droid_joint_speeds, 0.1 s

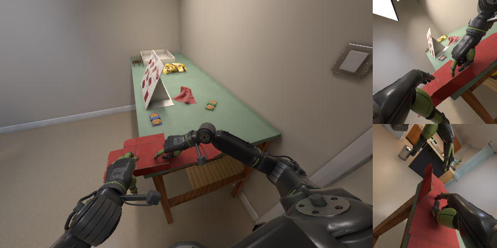R joints 30 43 -37 111 69 -55 -32, 464 -112 855, 25 17 -95, 33 91 25, 0, tips 33 78 95, 29 112 120, 5 41 64, -10 37 59, -22 37 54. L joints 31 23 -56 141 -4 -98 49, 391 35 927, 35 -8 -93, -91 22 -36, 96, tips 15 12 123, 21 -105 125, 4 -106 125, -12 -107 122, -28 -104 102. Torso joints 394. Base. Camera 98 -35 1371, 69 -30 -66, -40 -92 0

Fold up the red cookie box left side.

[-0.04, 0.01, 0.02, 0.02, -0.02, 0.06, 0.02, 1.00, 0.000, 0.000, 0.000, 0.000, 0.000, 0.000, 0.000, 0.000, 0.000, 0.000, 0.000, 0.000, 0.000, 0.000, 0.000, 0.48, -0.14, 0.44, -0.53, 0.95, -0.22, -0.16, 0.00, 0.000, 0.000, 0.000, 0.000, 0.000, 0.000, 0.000, 0.000, 0.000, 0.000, 0.000, 0.000, 0.000, 0.000, 0.000, -0.004, 0.000, 0.000, 0.00]
